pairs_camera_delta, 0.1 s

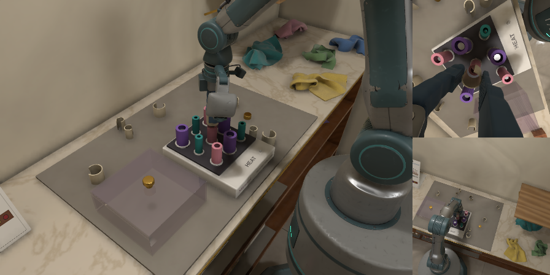R 22 -56 936, -2 76 64, 13 64 -76, 35. Camera 727, 1 -76 -65

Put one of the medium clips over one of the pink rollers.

position x=-1 y=+8 z=+7 rotation rx=+0.0 ry=-0.2 rz=+0.2 grip=-35
